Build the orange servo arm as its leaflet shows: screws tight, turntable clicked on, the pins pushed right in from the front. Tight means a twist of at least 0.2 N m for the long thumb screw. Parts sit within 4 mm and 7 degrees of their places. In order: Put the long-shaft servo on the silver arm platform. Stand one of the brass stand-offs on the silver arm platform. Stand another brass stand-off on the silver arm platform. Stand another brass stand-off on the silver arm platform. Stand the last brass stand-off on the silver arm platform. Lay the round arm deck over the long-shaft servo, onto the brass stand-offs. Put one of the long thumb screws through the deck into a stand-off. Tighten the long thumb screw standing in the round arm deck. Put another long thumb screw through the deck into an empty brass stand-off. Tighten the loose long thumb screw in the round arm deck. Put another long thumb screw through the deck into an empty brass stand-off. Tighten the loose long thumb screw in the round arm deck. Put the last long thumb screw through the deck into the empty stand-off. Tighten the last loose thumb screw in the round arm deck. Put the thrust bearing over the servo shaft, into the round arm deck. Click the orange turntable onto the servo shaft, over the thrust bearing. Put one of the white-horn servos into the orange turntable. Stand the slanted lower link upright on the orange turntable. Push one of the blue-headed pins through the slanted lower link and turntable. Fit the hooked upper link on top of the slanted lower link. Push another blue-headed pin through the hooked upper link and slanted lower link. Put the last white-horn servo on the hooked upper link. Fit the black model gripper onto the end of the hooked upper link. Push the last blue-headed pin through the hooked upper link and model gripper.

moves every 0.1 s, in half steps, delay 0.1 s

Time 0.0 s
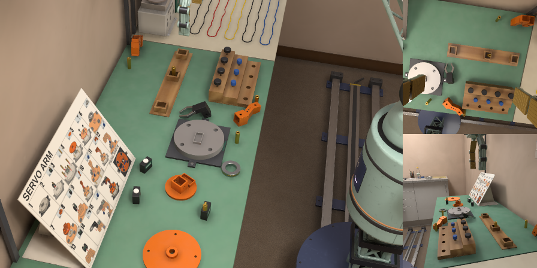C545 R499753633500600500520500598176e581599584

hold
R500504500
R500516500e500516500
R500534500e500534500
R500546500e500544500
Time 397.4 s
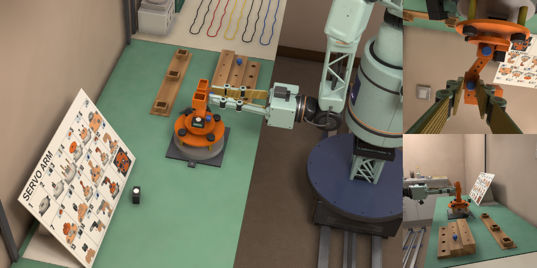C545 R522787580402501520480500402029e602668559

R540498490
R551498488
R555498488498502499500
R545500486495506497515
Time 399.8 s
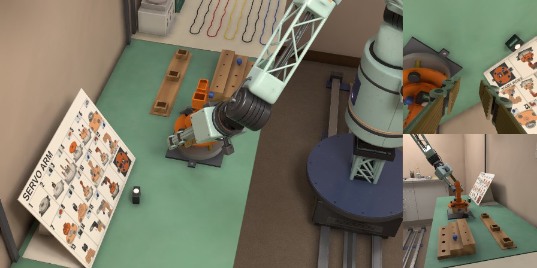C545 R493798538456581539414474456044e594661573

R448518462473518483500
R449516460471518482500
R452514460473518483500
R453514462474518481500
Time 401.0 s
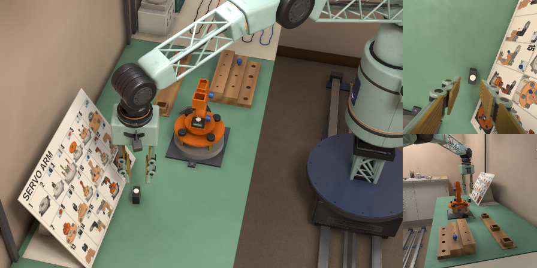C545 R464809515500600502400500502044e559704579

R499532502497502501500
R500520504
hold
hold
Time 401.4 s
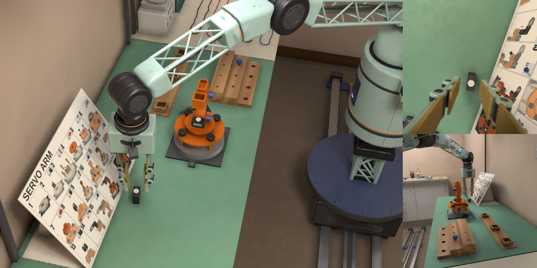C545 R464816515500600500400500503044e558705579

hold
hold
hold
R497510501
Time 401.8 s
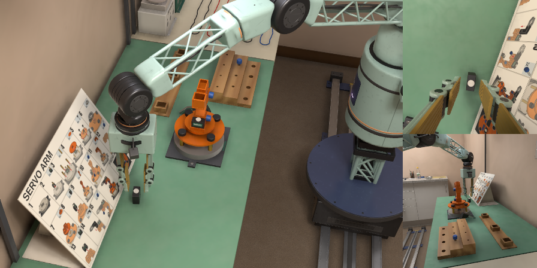C545 R464816515500600500400500503044e559705579

R497520501500502500500
R497534501
R499538502
R499532502
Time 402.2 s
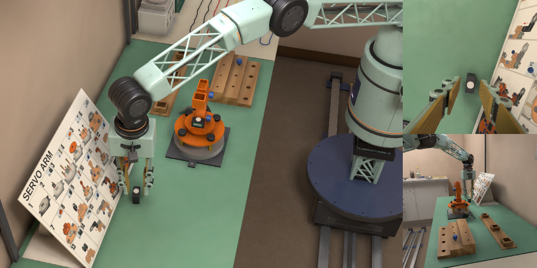C545 R463822515500600500400500504044e557708579

R499520502
R500506500
hold
hold
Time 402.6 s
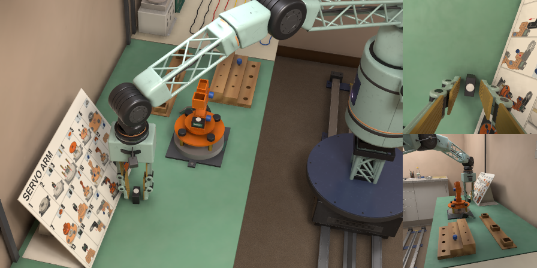C545 R463825515500600500400500504044e557709579

R500498500500500500465
R500500500
hold
hold
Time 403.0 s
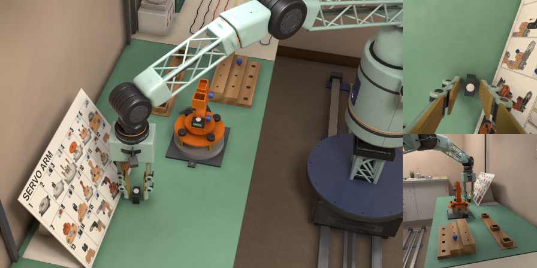C545 R463824515500600500400500504032e557709579

hold
hold
hold
hold
R498492499
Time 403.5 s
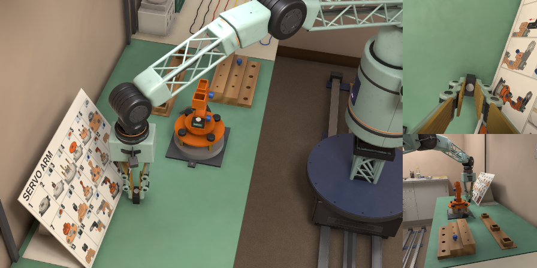C545 R463824515500600500400500504019e557709579

R497482501
R501462506
R507444512500502500500
R513422520
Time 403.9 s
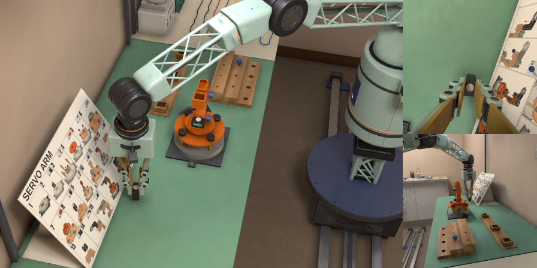C545 R463817516500600500400500505019e558704580

R519410526
R524402532501502498500
R528400535
R529400536502502497500
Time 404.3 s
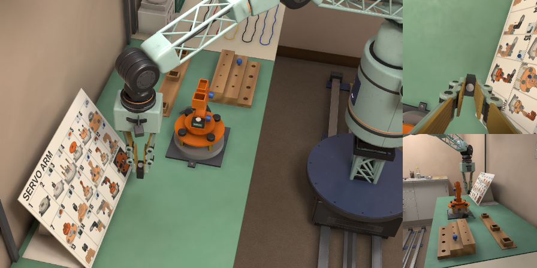C545 R468797523498600499400498506019e565684586

R530402534503504495500
R529402533
R529402533504502498500
R530404534504502498500
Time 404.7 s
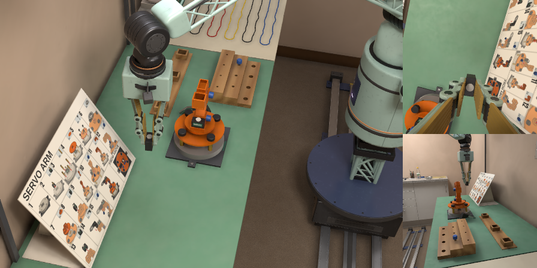C545 R475775530499600500400499508019e573667593

R533412538502504497500
R538428548502504497500
R545446560502504497500
R553468572502506497500
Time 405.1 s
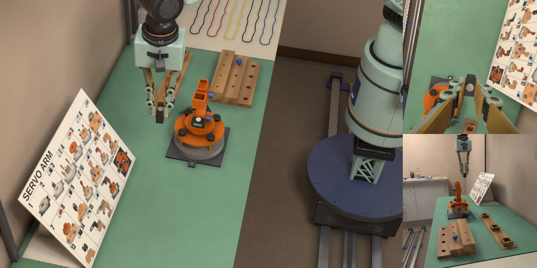C545 R483759540499600500401499511019e582651601

R559488581502506497500
R563498586504506498500
R562502588505506496500
R561500589505506496500
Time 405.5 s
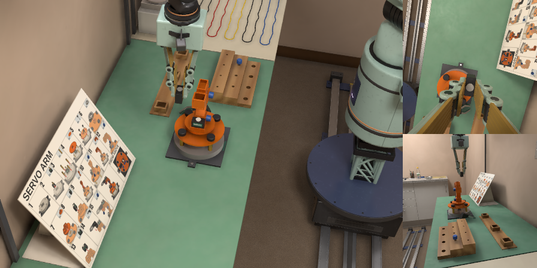C545 R497758559499600501401499515019e594635613

R558500587505506496500
R549502575505506496500
R536512562
R522516540503502495500
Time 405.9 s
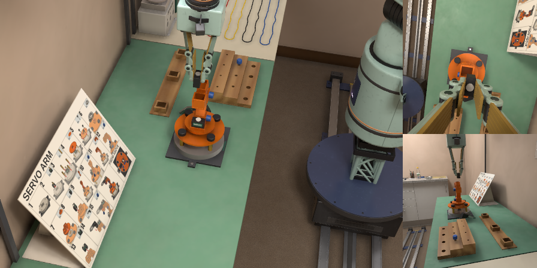C545 R508760575500600502402499519019e603626623

R512512522502502497500
R503506509
R501502503
hold
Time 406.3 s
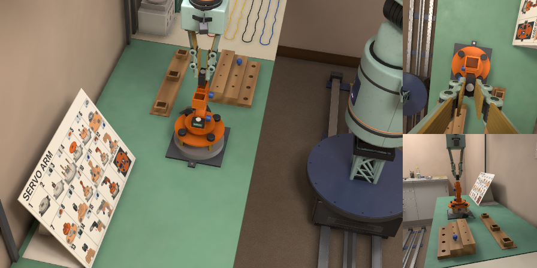C545 R509761578501600502402501520019e603625624

hold
R501504498
R501510498502500501500
R500514500
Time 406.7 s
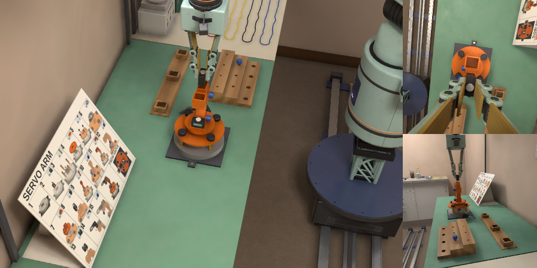C545 R509762578501600503402500520019e603626623

R500516500
R501516498
R501518498
R502514501
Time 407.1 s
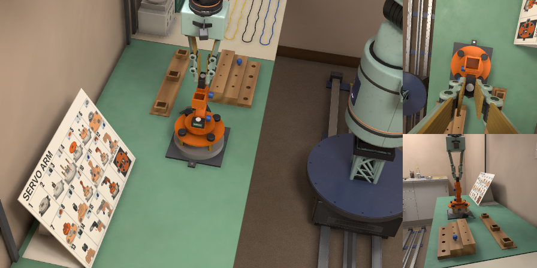C545 R509766578501600504402500520019e602627623

R501512503
hold
hold
hold
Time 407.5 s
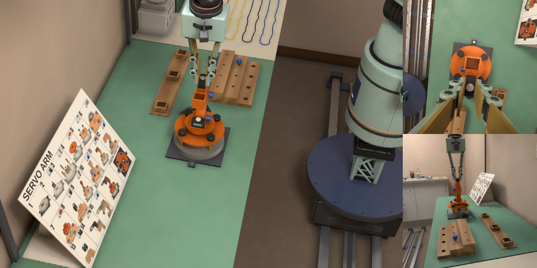C545 R509767578501600503402500520019e601627623

R499504502502500501514
R500504500502500501513
hold
R500500500
R500494500
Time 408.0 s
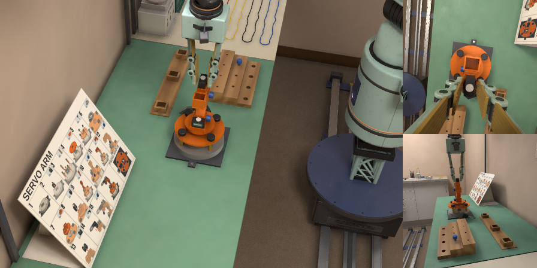C545 R509768578500600504402499520032e601627622

R501486498
R501474498
R498460499500502500500
R496454502501506498500
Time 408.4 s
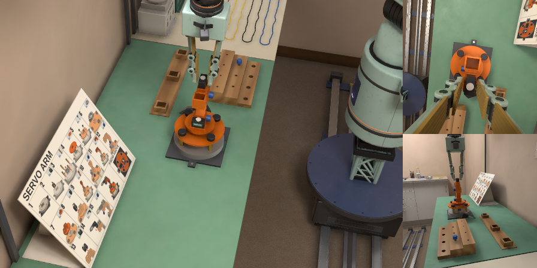C545 R510764578500600504402499520032e603625623

R496456507502512497500
R497470512504520493508
R497484519505526492500
R495496526508532491500
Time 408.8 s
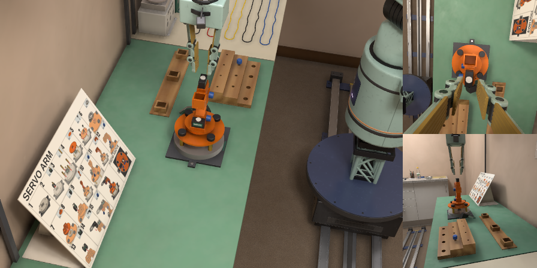C545 R509755580503600505405501531035e603625624

R496500528509534489500
R499502528509534489500
R497502527509534489500
R499500528509536489500
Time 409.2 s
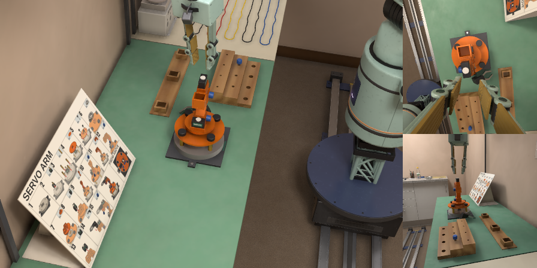C545 R508755586512599509416505554040e597629625

R496502528508536491500
R498502529508534491500
R496500528509534489500
R495506526509534489500
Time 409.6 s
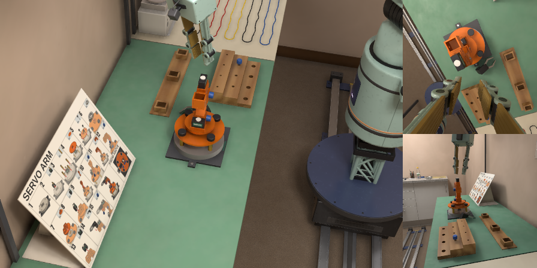C545 R508755592521597510434506575040e591633627

R496520521509532489500
R496542521508530491500
R495568526507526493500
R496586528505524492500
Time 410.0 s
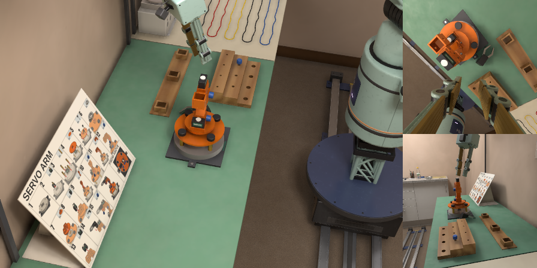C545 R507761597530595510455505589040e583639628

R495598526504524493500
R495606523506524494500
R496606517505524496500
R496606517505522496500
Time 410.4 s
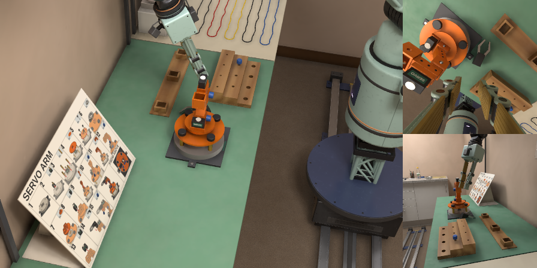C545 R506783602538592508472503596040e571650628

R500604522505522496500
R500600519504522498500
R498588511504520498500
R497566508503516499500
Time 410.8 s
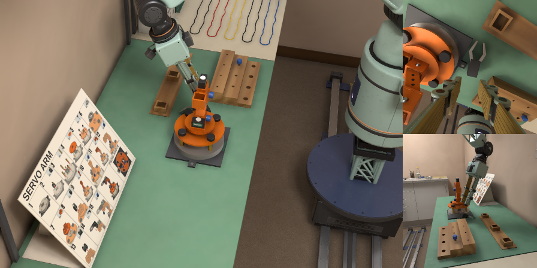C545 R506805606543590504489501599040e560662629

R497544508502510501500
R501520506
R500508500501502503500
hold
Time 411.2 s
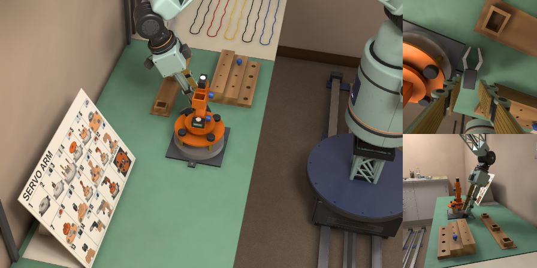C545 R505814607544590503495499600040e558665630

R500498500
hold
hold
R503508499
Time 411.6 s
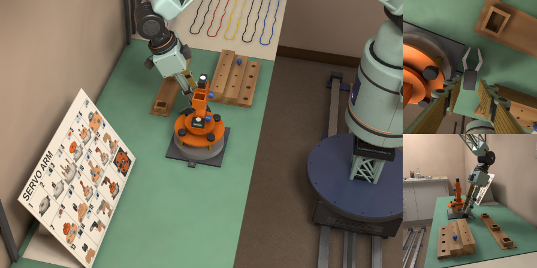C545 R505814607543590503496499600040e558665630

R507516500500498500500
R512524500
R512524500
R509518501
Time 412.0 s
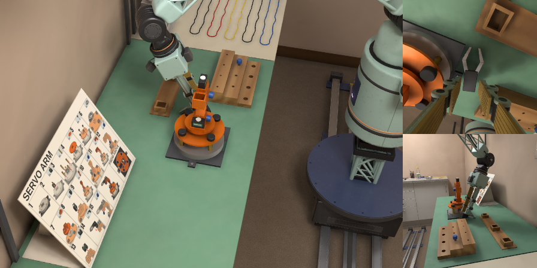C545 R507818607544590503495499600040e557666629

R507510500
R503504499
R500502500
hold
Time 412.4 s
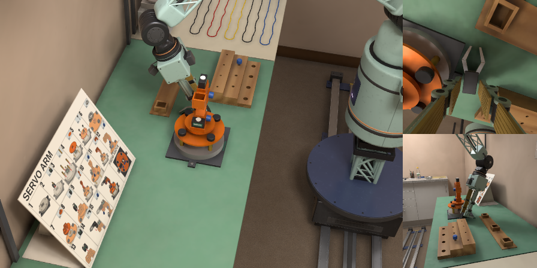C545 R508820607543590503495499600040e557666629

R500500500500500500477
hold
hold
hold
hold
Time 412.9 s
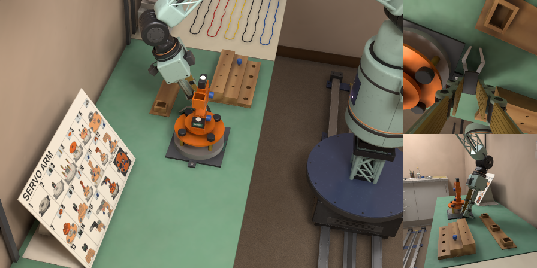C545 R508820607543590503495499600029e557666629

hold
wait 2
R500492500
R501482498
R499462497499498502500
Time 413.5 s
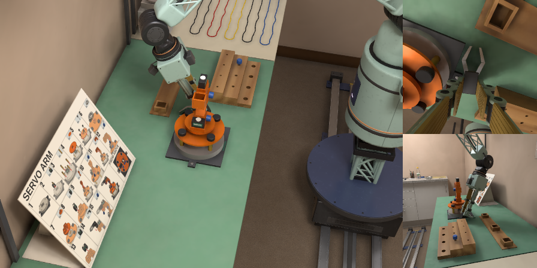C545 R508818607543590503495499600028e558665629

R498444496499496502500
R498422492497492501500
R500414486497486501500
R500406478498482503500
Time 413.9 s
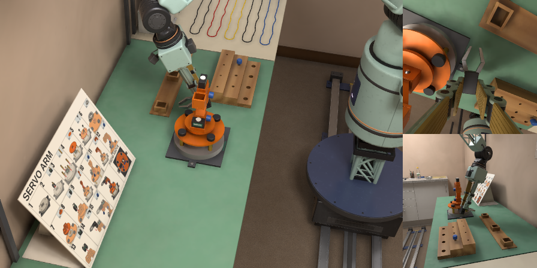C545 R508803605541591504489501599028e565656630

R498404473498482503500
R502400475496480502500
R502398478496480502500
R501396479496480502500
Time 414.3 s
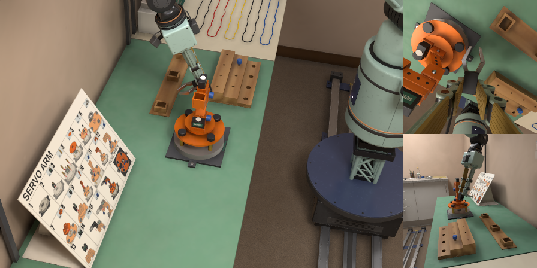C545 R508781600536593507474503597028e575645628

R498396477496480502500
R497400479496480502500
R499402480496480502500
R499408476495478504500
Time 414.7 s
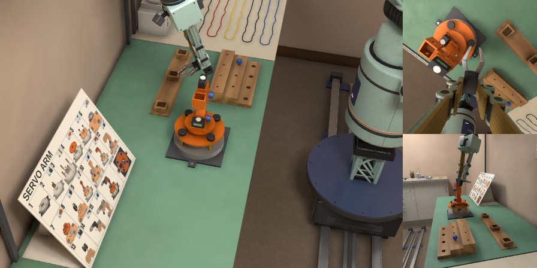C545 R508758595532594509459505591028e585637627

R500420471495478504500
R501446469495474504500
R497468467494472506500
R498486466493470507500
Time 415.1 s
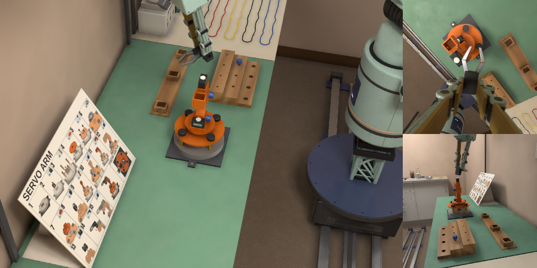C545 R508745589525596511442506581028e591633625

R499496464493468507500
R498500463492466509500
R498502463491466511500
R499502464491468511500
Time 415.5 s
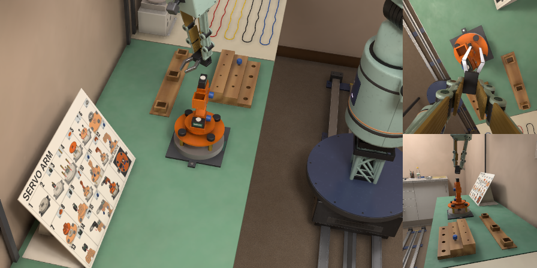C545 R507745581517598511423506564028e595631622

R501500462491468511500
R501500462492466509500
R501500462492466509500
R499504464489468510500
